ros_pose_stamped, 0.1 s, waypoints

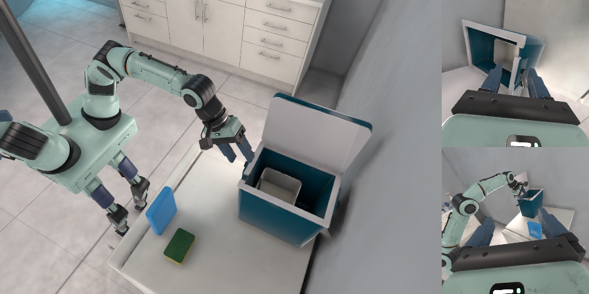R 194 -252 446, 76 64 -13, 64 -77 -6, 94. L 632 53 279, 57 0 -82, -82 0 -57, 54. Camera 761 -360 877, -26 55 -79, 89 45 3
right_pose: {position: {x: 0.1937, y: -0.2519, z: 0.4457}, orientation: {x: -0.713, y: -0.237, z: -0.613, w: 0.245}}
right_gripper: {position: 0.0940}
left_pose: {position: {x: 0.6316, y: 0.0525, z: 0.2791}, orientation: {x: -0.674, y: 0.674, z: -0.212, w: 0.214}}
left_gripper: {position: 0.0540}

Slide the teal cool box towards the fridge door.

right_pose: {position: {x: 0.1943, y: -0.2518, z: 0.4463}, orientation: {x: -0.713, y: -0.237, z: -0.612, w: 0.246}}
left_pose: {position: {x: 0.6447, y: 0.0527, z: 0.2468}, orientation: {x: -0.674, y: 0.674, z: -0.213, w: 0.214}}
